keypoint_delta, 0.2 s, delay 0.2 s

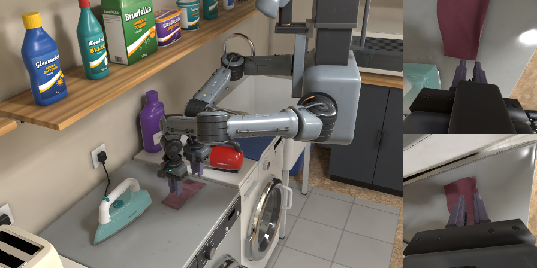R -69 963 1401, 0 100 0, 81 0 -58, 18. L -150 962 1282, 0 100 0, 81 0 -59, 18. Base. Camera 1042, -3 49 87, 100 5 0

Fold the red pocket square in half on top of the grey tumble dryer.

R527438480467499523532500476 L522437472535500476466499526
